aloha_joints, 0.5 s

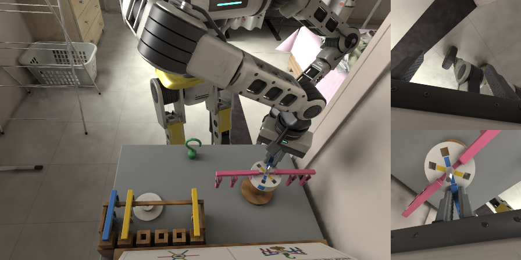R joints 102 9 -119 89 -76 64 126, 434 -5 911, 0 0 -100, -79 -62 0, 11. L joints 48 54 -117 108 -147 48 -81, 218 250 642, 0 0 -100, 26 -97 0, 110. Torso joints 435. Base. Camera 642 -372 1405, -57 34 -74, 43 90 7
[0.833, 0.941, -2.044, 1.876, -2.560, 0.844, -1.422, 1.00, 1.779, 0.154, -2.068, 1.550, -1.334, 1.121, 2.196, 0.10, 0.435, 0.000, 0.000, 0.000]

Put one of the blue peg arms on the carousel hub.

[0.834, 0.942, -2.044, 1.876, -2.559, 0.844, -1.423, 1.00, 1.775, 0.154, -2.070, 1.549, -1.337, 1.117, 2.193, 0.20, 0.435, 0.000, 0.000, 0.000]
